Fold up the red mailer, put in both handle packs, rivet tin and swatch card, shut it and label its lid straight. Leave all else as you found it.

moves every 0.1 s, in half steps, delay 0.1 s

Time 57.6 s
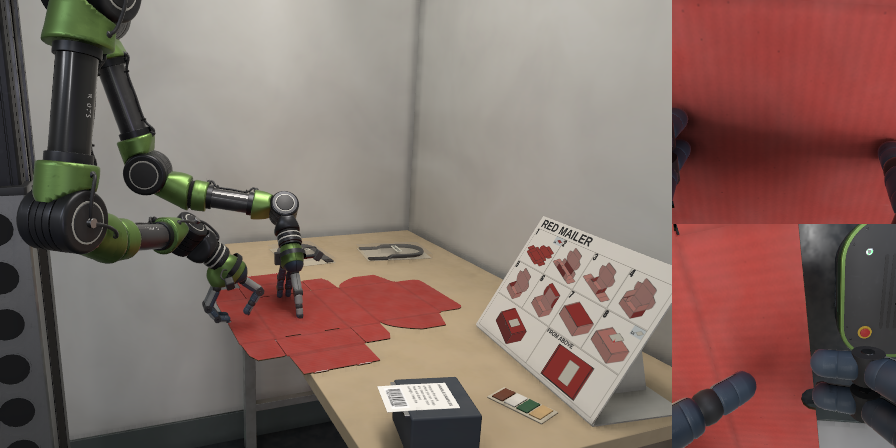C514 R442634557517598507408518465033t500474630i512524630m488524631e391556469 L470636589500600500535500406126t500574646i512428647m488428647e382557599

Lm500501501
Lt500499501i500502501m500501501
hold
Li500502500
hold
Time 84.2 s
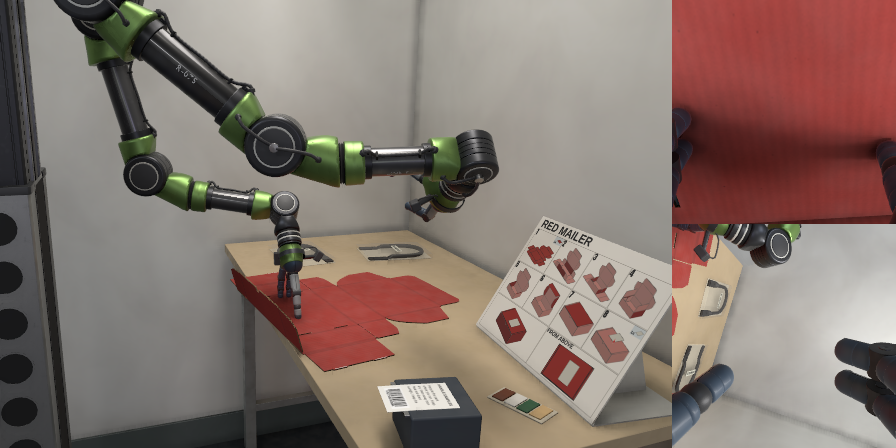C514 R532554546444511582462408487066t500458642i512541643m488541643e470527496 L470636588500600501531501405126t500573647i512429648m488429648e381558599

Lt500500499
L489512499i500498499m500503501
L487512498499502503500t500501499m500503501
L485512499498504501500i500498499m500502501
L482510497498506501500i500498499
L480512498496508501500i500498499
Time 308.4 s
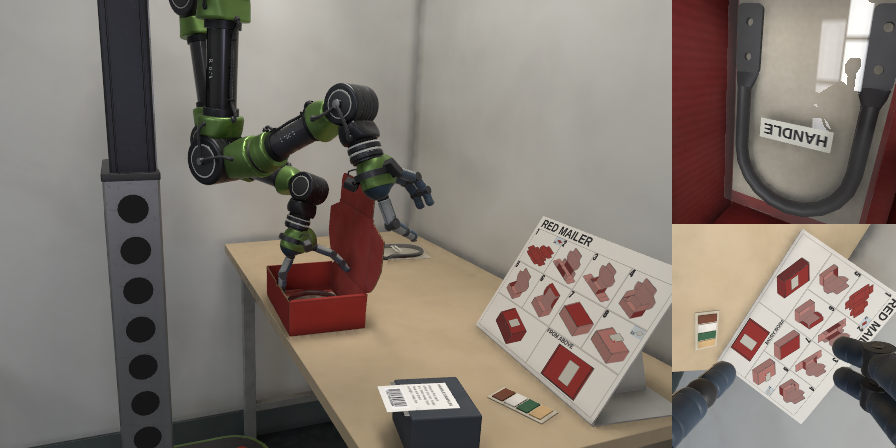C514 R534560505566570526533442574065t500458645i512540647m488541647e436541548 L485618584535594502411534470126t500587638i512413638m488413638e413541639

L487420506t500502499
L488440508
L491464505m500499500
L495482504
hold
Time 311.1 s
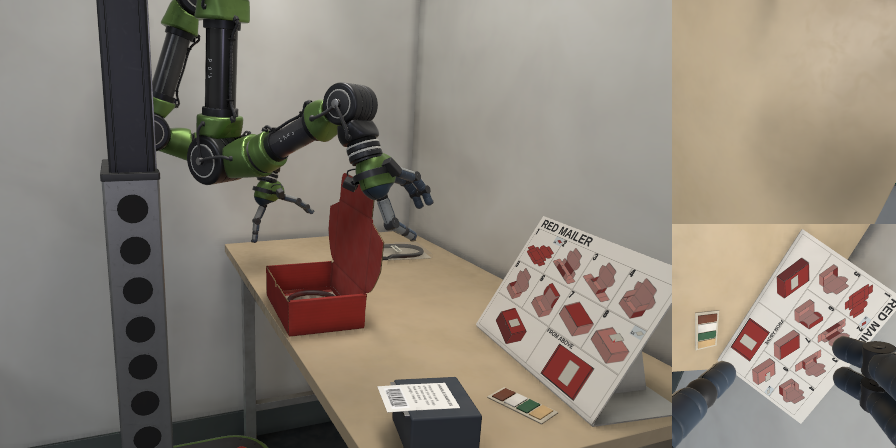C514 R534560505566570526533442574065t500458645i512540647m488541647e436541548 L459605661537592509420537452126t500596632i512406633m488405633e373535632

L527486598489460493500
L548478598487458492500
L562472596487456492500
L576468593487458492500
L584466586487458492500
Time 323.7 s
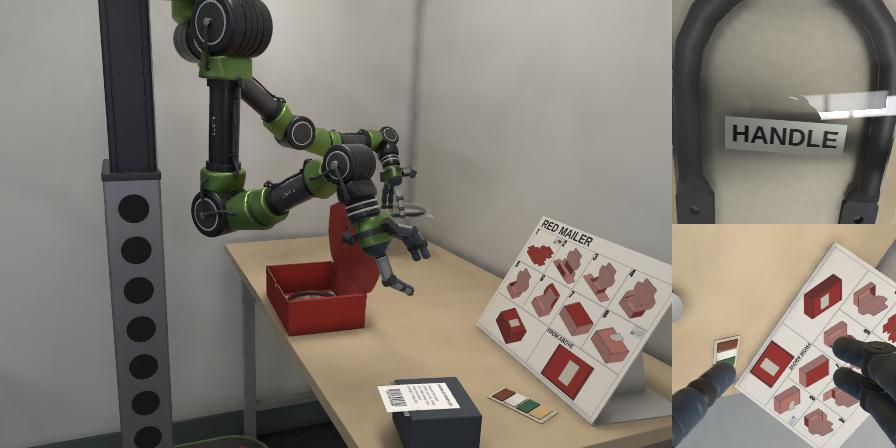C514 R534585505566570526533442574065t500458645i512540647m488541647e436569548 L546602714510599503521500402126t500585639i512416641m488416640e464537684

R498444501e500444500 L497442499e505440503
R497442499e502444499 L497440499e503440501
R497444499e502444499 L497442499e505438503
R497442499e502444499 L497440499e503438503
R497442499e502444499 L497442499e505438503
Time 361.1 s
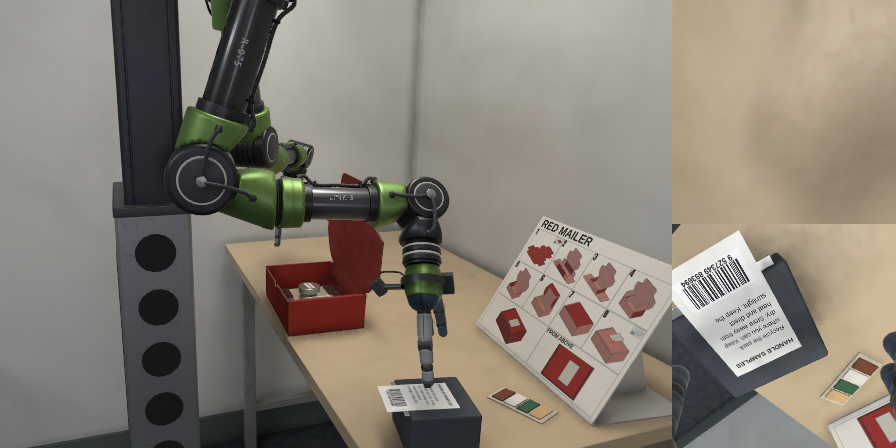C514 R537605460518598506523490597126t500425646i512574647m488574647e448535455 L474611667537593505414536465126t500590636i512411637m488411637e447539588

R540500512504516499500t500512500i500488500m500488500
R569502524508528499500t500511500i500489500m500489500
R589504535510536499500t500510499i500490499m500490499
R601508539512542498500t500511500i500489500m500490500
R605510540512544498500t500511500i500489500m500489500
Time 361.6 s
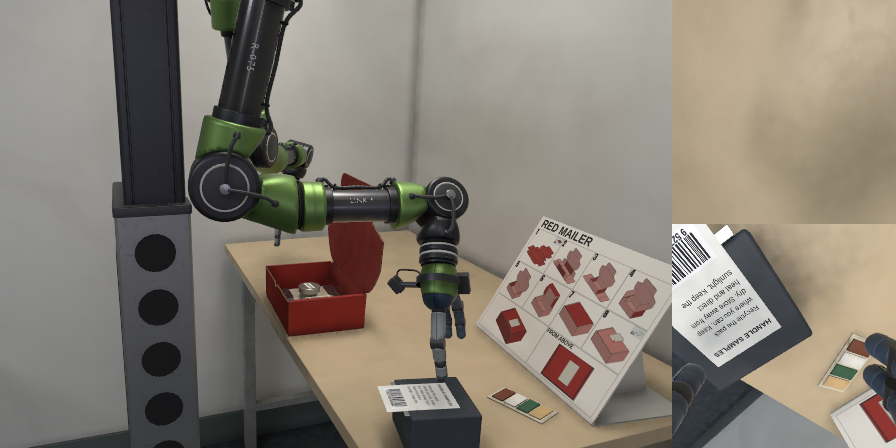C514 R546606463519598507535487593106t500438646i512560647m488561647e458539457 L474611667537593505414536465126t500590636i512411637m488411637e447539588

R607514539513544500500t500512500i500488500m500489500
R607522539511542503500t500511498i500488497m500489498
R605536538508540506500t500501500i500499500m500499500
R598548536507538508500t500507500i500495500m500495500
R581548529504530507500t500503500i500498500m500497500
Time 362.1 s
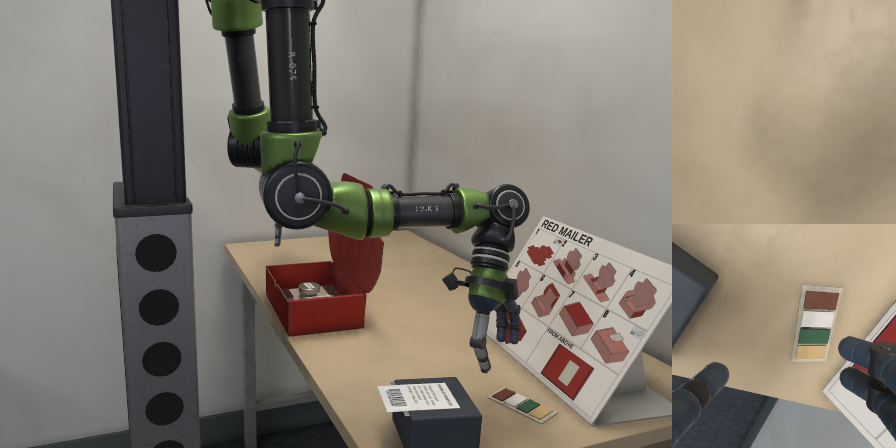C514 R571611473520598507564481574077t500453645i512546646m488547646e490541464 L474611667537593505414536465126t500590636i512411637m488411637e447539588

R559540521504524505500t500509499i500492499m500492499
R533524512t500501497i500498497m500497497
R514510504501506502500t500503500i500498500m500497500
Rt500498499i500502500m500502500
Rt500498499i500501499m500501499
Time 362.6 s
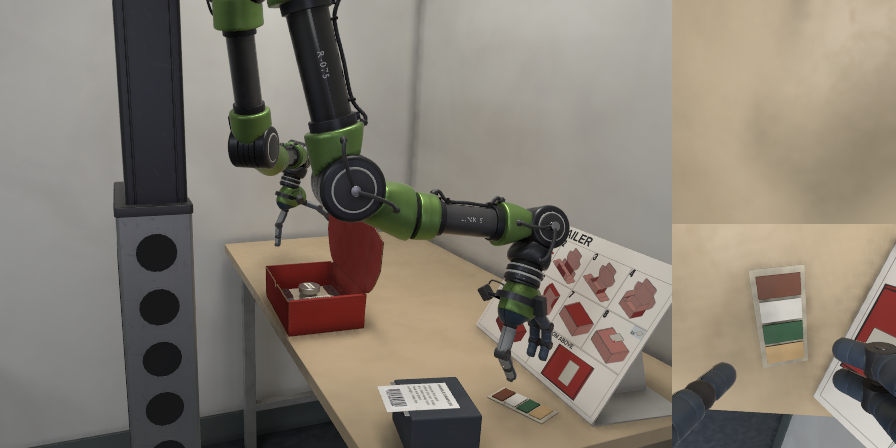C514 R581617476518598506574482565065t500459644i512540644m488540645e501539466 L474611667536593505413536465126t500590636i512411637m488411637e447539588

Rm500501498
Rt500499499i500501499
R501506502501500502500
R502518508498500507500
R507534515495500512500
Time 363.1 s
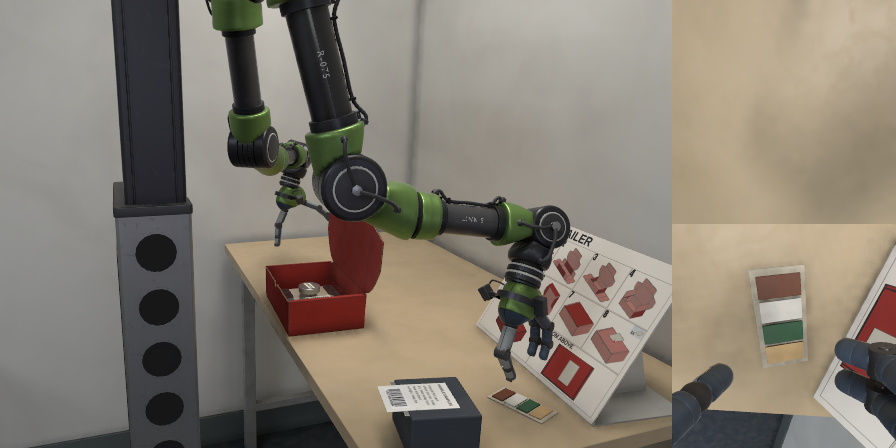C514 R581618477517598506574483565067t500457643i512542644m488541643e503539467 L474611667537593505414536465126t500590636i512411637m488411637e447539588

R510550518492500520500
R512562517492500521500
R510568511492500521500
R506564506495500516500
R503550501495500512500
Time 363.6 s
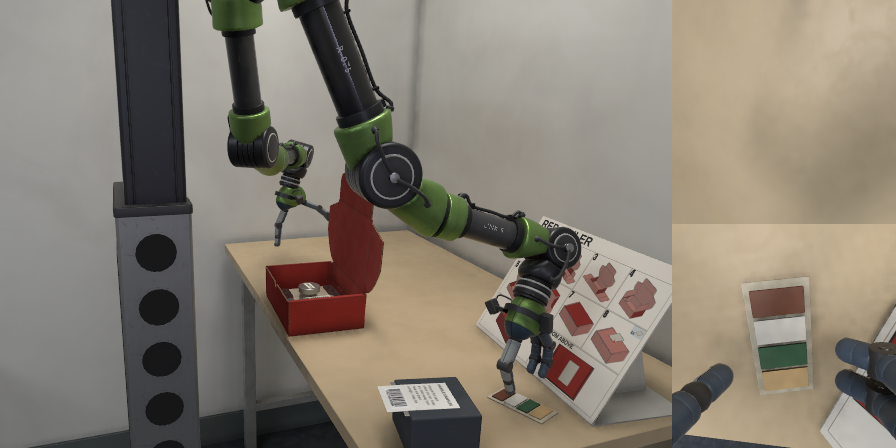C514 R583630480504600501575496565067t500457643i512542644m488542643e522532472 L474611667536593505414536465126t500590636i512411637m488411637e447539588

R497532499
R497516497
hold
hold
hold
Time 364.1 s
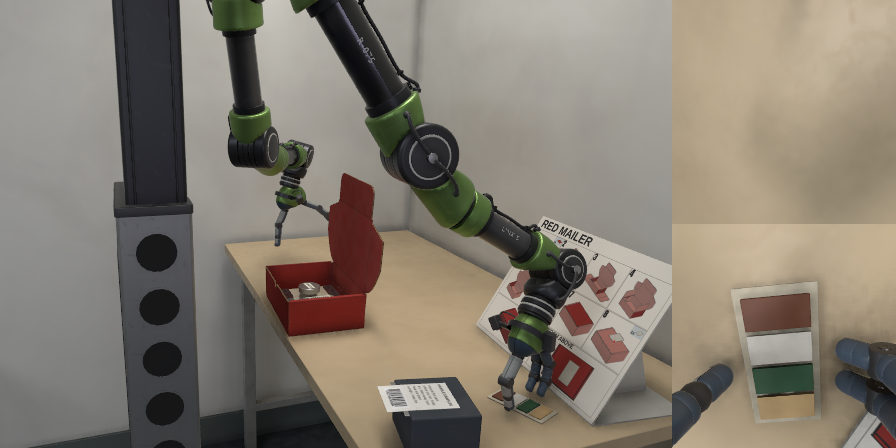C514 R583635480500600500576500566067t500457643i512542644m488542643e529528474 L474611667537593505414536465126t500590636i512411637m488411637e447539588

hold
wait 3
R497498497
hold
hold
hold
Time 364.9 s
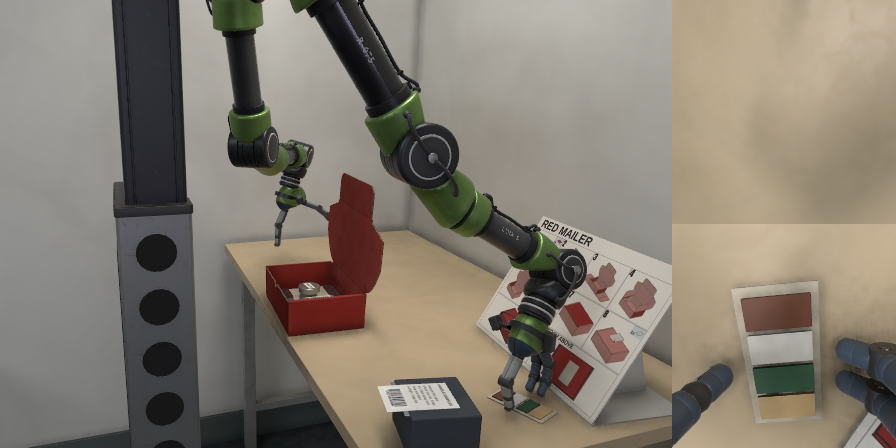C514 R583635480500600500576500566067t500457643i512542644m488542643e529528474 L474611667537593505414536465126t500590636i512411637m488411637e447539588

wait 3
R497500499
R497502499
hold
hold
R499500498
hold
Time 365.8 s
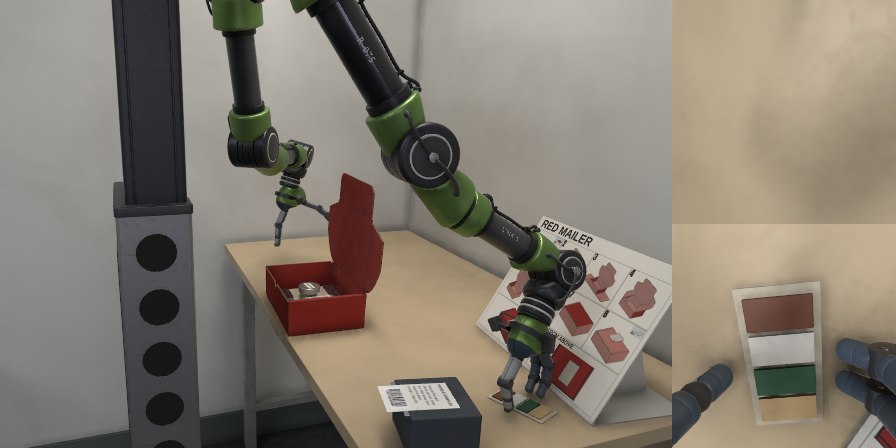C514 R583636480500600500576500566067t500457643i512542644m488542643e529528474 L474611667537593505414536465126t500590636i512411637m488411637e447539588

hold
hold
hold
R499504498
R500508500
R500508500
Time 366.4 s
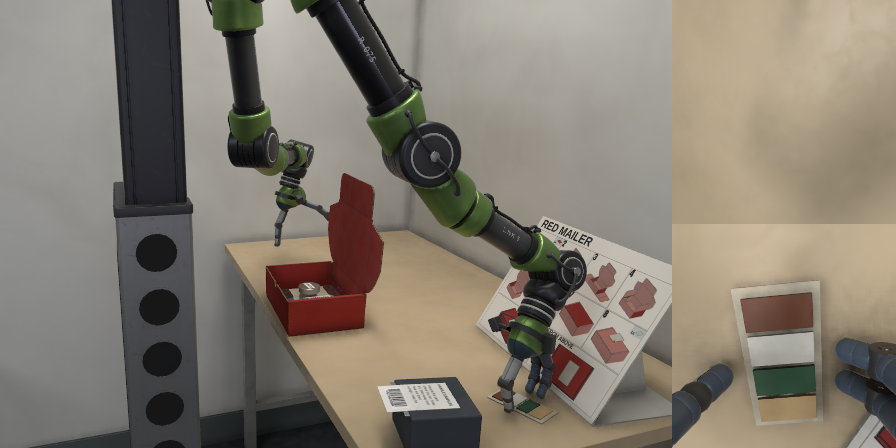C514 R583636480500600500576500566067t500457643i512542644m488542643e530527475 L474611667537593505414536465126t500590636i512411637m488411637e447539588

R498506501
hold
hold
R495500497
Rt500501500
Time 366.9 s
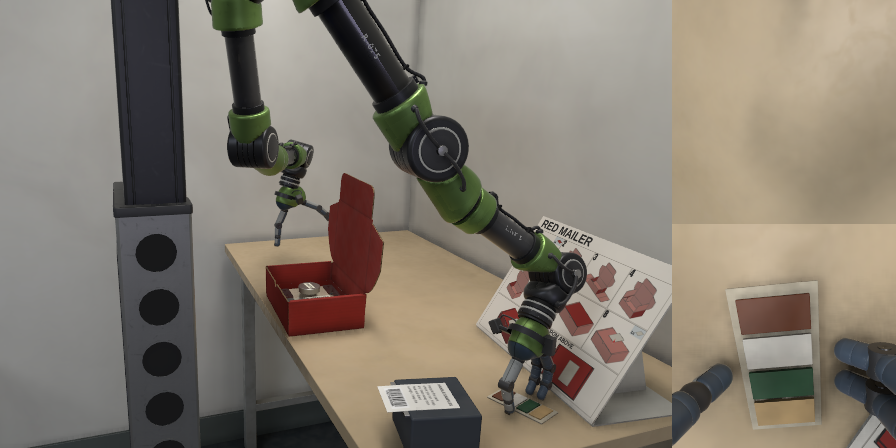C514 R583637480500600500576500566067t500457642i512541643m488541643e533525475 L474611667537593505414536465126t500590636i512411637m488411637e447539588

hold
Rm500501501
Ri500502501
hold
hold
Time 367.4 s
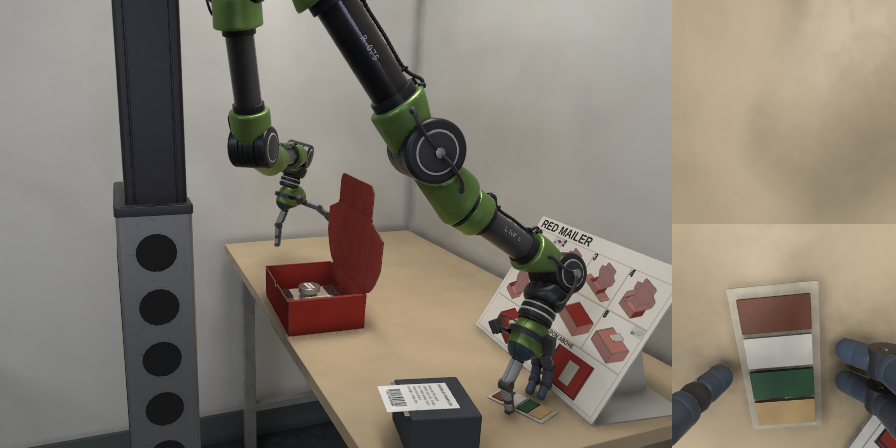C514 R583637480500600500576500566067t500457642i512541643m488541644e532526475 L474611667537593505414536465126t500590636i512411637m488411637e447539588

R497500499m500501500
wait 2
Rt500504495i500497495m500497495
Rt500505493i500496493m500495493
R497498499t500504493i500496493m500495493
Rt500504493i500496493m500496493
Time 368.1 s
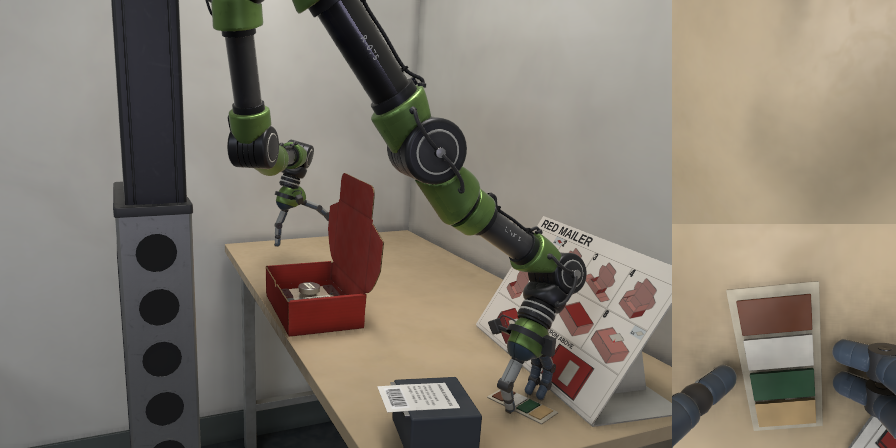C514 R583637480500600500576500566060t500461639i512538640m488538640e532526475 L474611667537593505414536465126t500590636i512411637m488411637e447539588

Rt500505493i500495493m500496493
Rt500505495i500495495m500495495
Rt500505497i500495497m500495497
Rt500504499i500496499m500495499
Rt500505500i500495500m500495500
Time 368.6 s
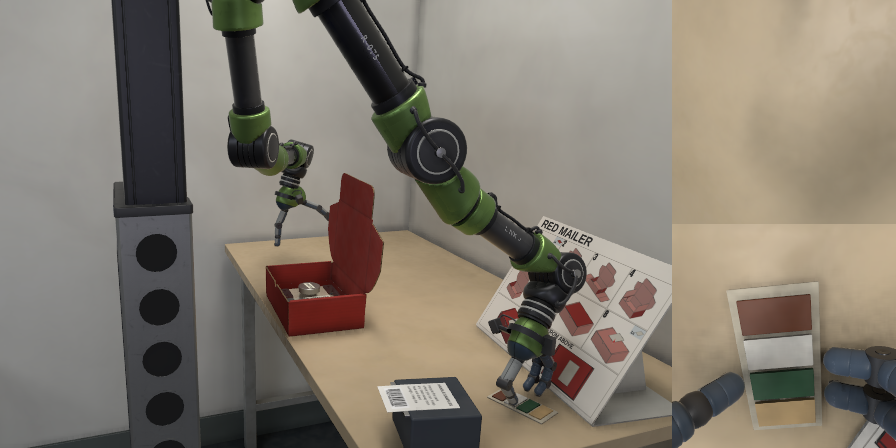C514 R583637480500600500576500566045t500469630i512530631m488530631e532526475 L474611667537593505414536465126t500590636i512411637m488411637e447539588

Rt500505500i500495500m500495500
Rt500505500i500495500m500495500
Rt500505500i500495500m500495500
Rt500505500i500495500m500495500
Rt500505500i500495500m500495500
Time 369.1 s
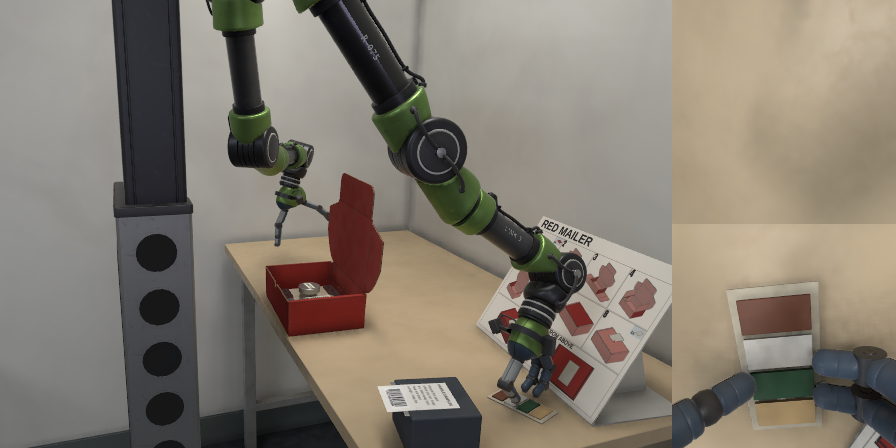C514 R583637480500600500576500566032t500475629i512524631m488524631e532526475 L474611667537593505414536465126t500590636i512411637m488411637e447539588

Rt500505500i500495500m500495500
Rt500505500i500495500m500495500
Rt500505500i500495500m500495500
Rt500505500i500495500m500495500
Rt500505500i500495500m500495500
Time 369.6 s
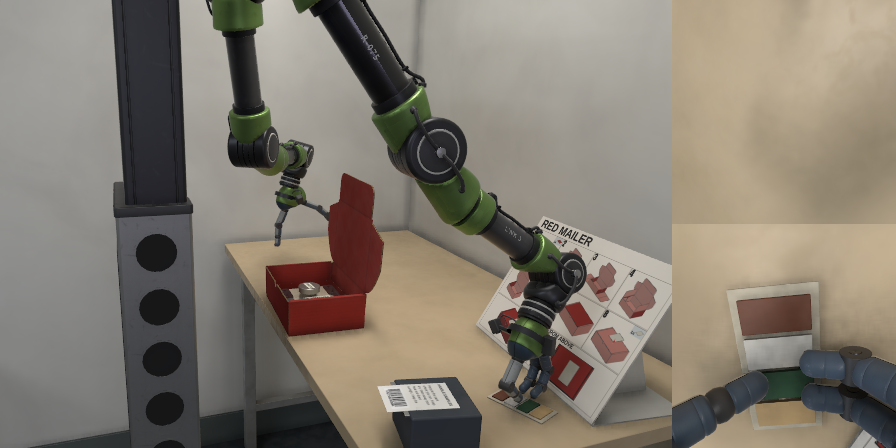C514 R583637480500600500576500566017t500483629i512517631m488517631e532526475 L474611667537593505414536465126t500590636i512411637m488411637e447539588

Rt500505500i500495500m500495500
Rt500505500i500495500m500495500
Rt500505500i500495500m500495500
Rt500505500i500495500m500495500
Rt500492500i500507500m500507500
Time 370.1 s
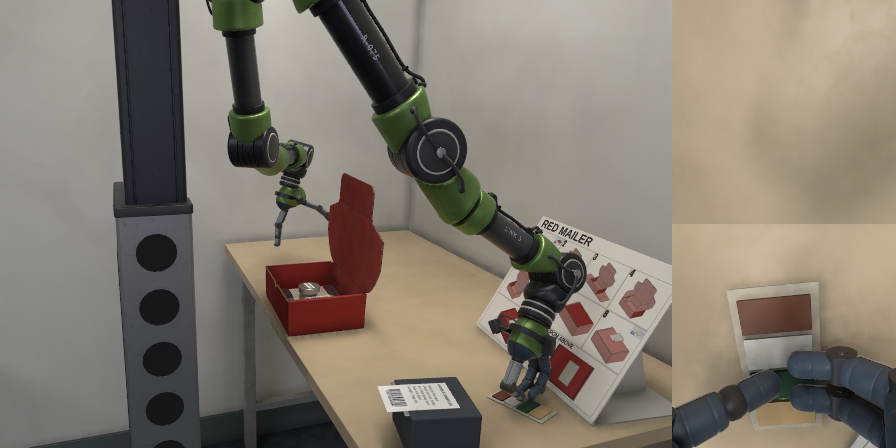C514 R583637480500600500576500566003t500490629i512510631m488510631e532526475 L474611667537593505414536465126t500590636i512411637m488411637e447539588

Rt500482500i500517500m500517500
Rt500476502i500522502m500522502
Rt500480504i500520504m500521504
Rt500488503i500513503m500513503
hold
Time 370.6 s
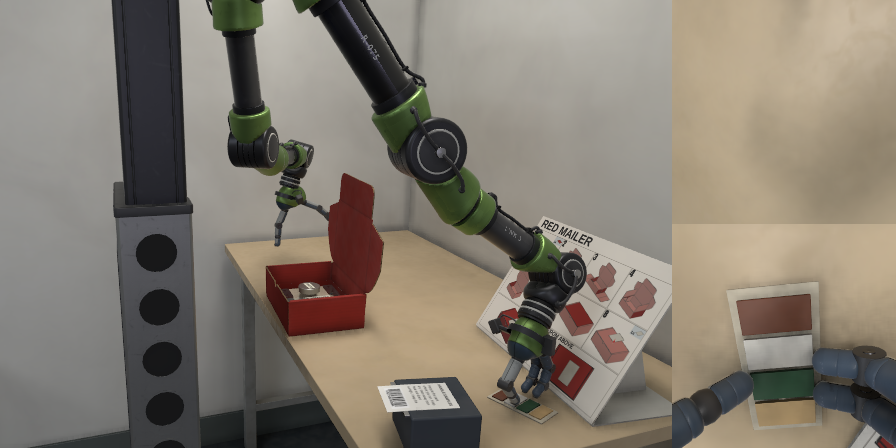C514 R583637480500600500576500566046t500468632i512530634m488530634e532526475 L474611667537593505414536465126t500590636i512411637m488411637e447539588

hold
hold
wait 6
R497502497
R497512497502500499500
R497520497
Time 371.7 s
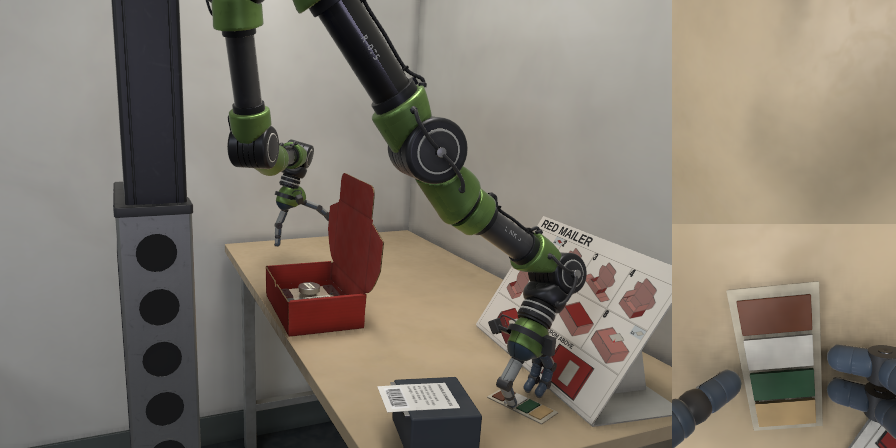C514 R583637480500600500576500566053t500465633i512534634m488534634e532526475 L474611667537593505414536465126t500590636i512411637m488411637e447539588

R497518499
hold
R496506499501500497500
R495504497
hold
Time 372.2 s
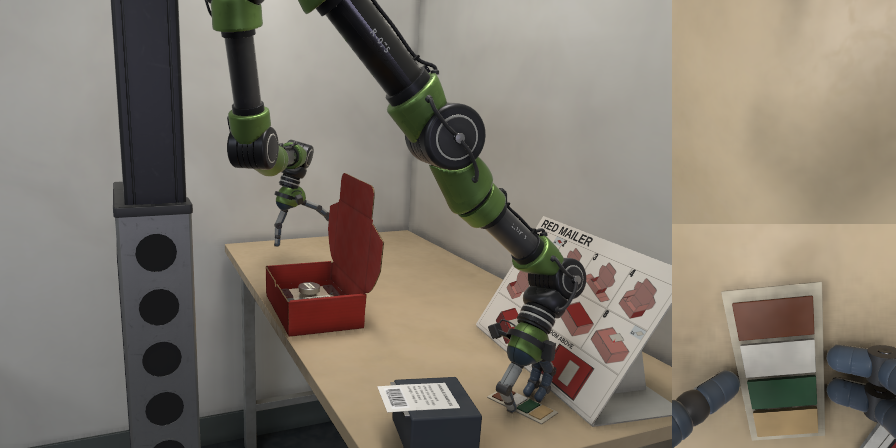C514 R583639480500600500576500565053t500464632i512534634m488534634e539521477 L474611667537593505414536465126t500590636i512411637m488411637e447539588

hold
Rt500500501
Rt500500502
R497506499
hold
Rt500499502e507496502
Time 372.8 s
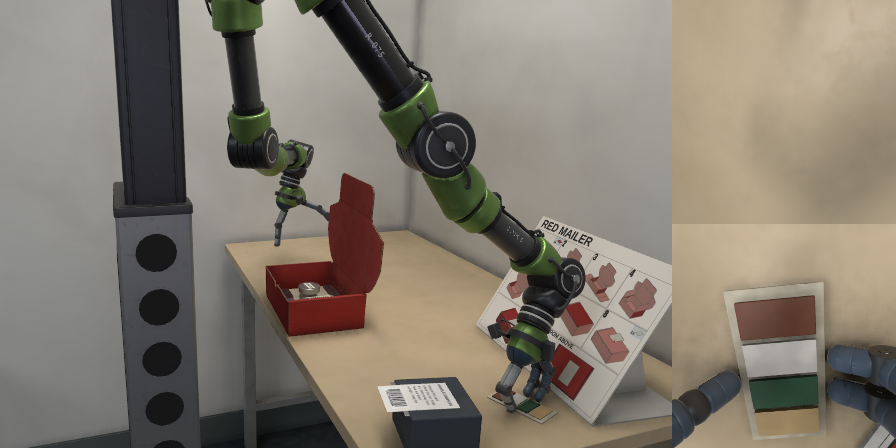C514 R583639480501600500576500565053t500465633i512535634m488534634e536524476 L474611667537593505414536465126t500590636i512411637m488411637e447539588

Re493510498
Re482522495
Re472532492
Re470534491
Re470534493 Le499514498
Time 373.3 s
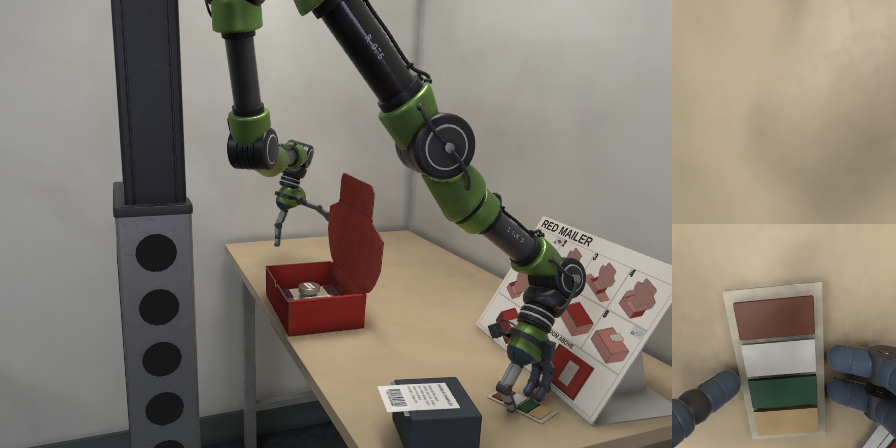C514 R583639480500600500576500565053t500464633i512535634m488534634e534526476 L474611667537593505414536465126t500590636i512411637m488411637e447541587

Re472532492
Re475532493 Le500514500
Re477528495
Re481526493
Re484522495
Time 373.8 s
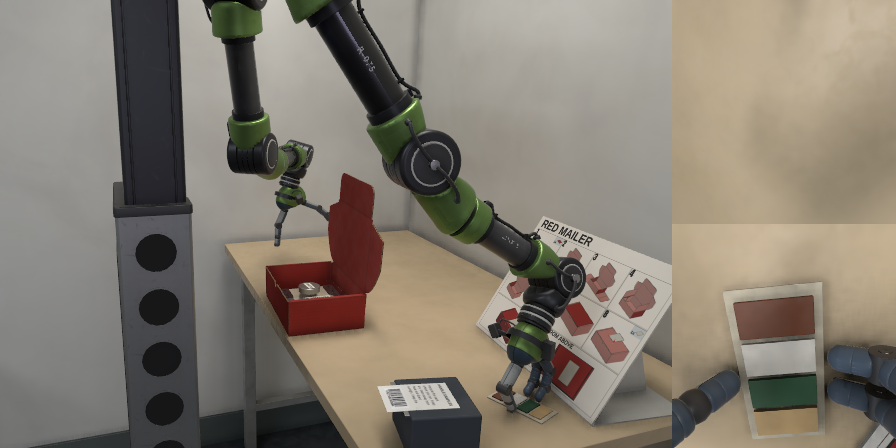C514 R583639480500600500576500565053t500464633i512535634m488534634e530531475 L474611667537593505414536465126t500590636i512411637m488411637e447543587

Re486520496
Rt500499501
Re493512498
hold
hold
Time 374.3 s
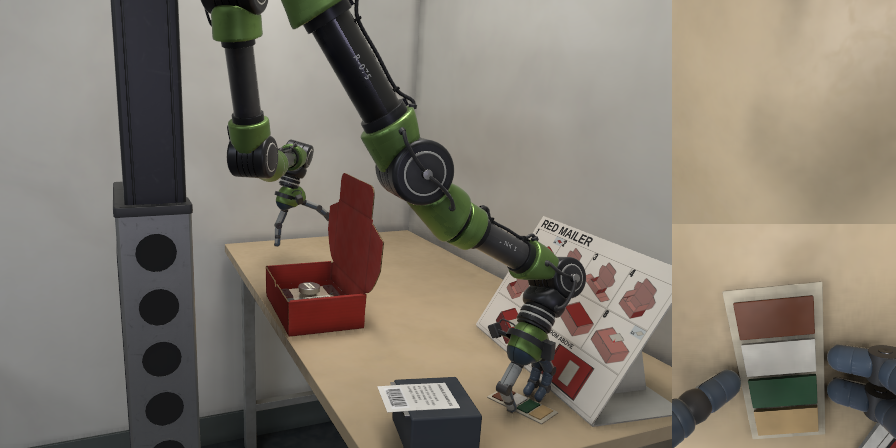C514 R583639480500600500576500565053t500464633i512535634m488534634e527534474 L474611667537593505414536465126t500590636i512411637m488411637e447544587

hold
hold
R497508497502500499500
R497508497500500500500
R497508497499500503500
Rt500499501
